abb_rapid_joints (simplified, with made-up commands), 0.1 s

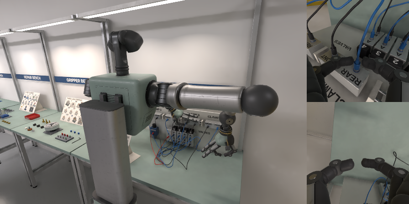R joints 67 111 -88 136 -66 -8 2, 252 -467 221, 7 3 -100, -35 94 0, 12, tips 0 -16 129, 23 102 129, 0 14 131, -23 103 129. L joints 68 13 -81 94 -55 -25 68, 519 -173 235, 24 -55 -80, 1 83 -56, 12, tips 0 16 129, 23 -99 133, 0 -14 130, -23 -102 130. Torso joints 924. Base. Camera -588 -534 793, 83 47 -31, 48 -87 -5
T_ROB_R: MoveAbsJ [67.2,111.4,-87.9,135.8,-66.0,-8.1,2.3], v10, fine, tool0;
T_ROB_R: g_MoveTo 11.5;
T_ROB_R: Set_thumb [0.0,-15.6,128.9];
T_ROB_R: Set_index [23.0,102.4,128.9];
T_ROB_R: Set_middle [0.0,13.6,130.7];
T_ROB_R: Set_ring [-23.0,102.6,129.0];
T_ROB_L: MoveAbsJ [68.2,12.6,-81.3,94.4,-55.4,-25.3,68.4], v10, fine, tool0;
T_ROB_L: g_MoveTo 12.3;
T_ROB_L: Set_thumb [0.0,15.5,128.7];
T_ROB_L: Set_index [23.0,-98.8,132.7];
T_ROB_L: Set_middle [0.0,-14.5,130.2];
T_ROB_L: Set_ring [-23.0,-101.9,129.8];
Set_torso [923.8];
Set_base [0.0,0.0,0.0];

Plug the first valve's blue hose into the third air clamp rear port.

T_ROB_R: MoveAbsJ [67.2,111.5,-87.9,135.8,-65.9,-8.1,2.3], v10, fine, tool0;
T_ROB_R: g_MoveTo 11.3;
T_ROB_R: Set_thumb [0.0,-15.4,128.8];
T_ROB_R: Set_index [23.0,102.1,129.7];
T_ROB_R: Set_middle [0.0,14.1,130.3];
T_ROB_R: Set_ring [-23.0,103.1,128.7];
T_ROB_L: MoveAbsJ [68.2,12.6,-81.2,94.6,-55.5,-25.4,68.5], v10, fine, tool0;
T_ROB_L: g_MoveTo 11.8;
T_ROB_L: Set_thumb [0.0,15.7,129.2];
T_ROB_L: Set_index [23.0,-102.2,129.2];
T_ROB_L: Set_middle [0.0,-13.6,130.2];
T_ROB_L: Set_ring [-23.0,-102.9,128.6];
